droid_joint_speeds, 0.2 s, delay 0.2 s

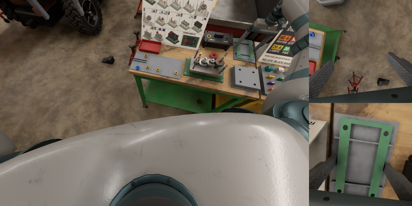R joints 73 60 -71 40 82 -85 3, 609 -749 17, 0 0 -100, 41 91 0, 116. L joints 107 39 -90 85 -78 102 -133, 657 267 294, 0 0 -100, 0 100 0, 128. Torso joints 681. Head -10 69. Camera 111 -11 553, 35 -6 -93, -17 -98 0

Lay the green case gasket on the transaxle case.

[-0.01, 0.00, 0.00, -0.01, 0.00, 0.00, -0.01, 0.24, 0.00, 0.00, 0.00, 0.00, 0.00, 0.00, 0.00, 0.00, 0.000, 0.00, 0.00]
